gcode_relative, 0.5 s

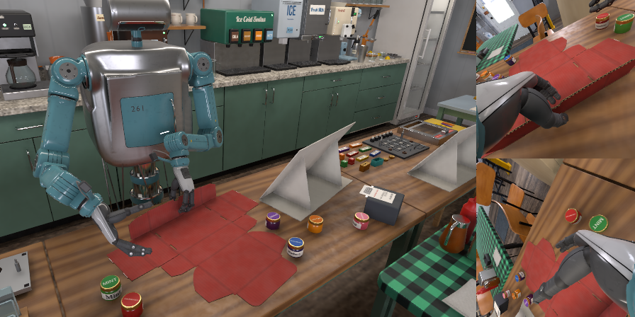R 589 -183 162, 29 95 -12, 48 -26 -84, 96, tips 15 -12 123, 21 106 124, 4 106 125. L 378 -10 49, -7 -28 -96, -96 -23 14, 34, tips 15 -23 124, 21 -71 125, 4 -71 125. Base. Camera 1282 -382 706, -74 51 -44, 55 83 4

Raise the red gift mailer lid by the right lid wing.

T2 G91 G1 X0.0 Y0.0 Z0.0 A0.0 B0.0 C0.0 S17.6
T2 M100 (thumb) 0.2 -6.4 0.1
T2 M100 (index) 0.0 8.8 0.0
T2 M100 (middle) 0.1 8.9 0.0
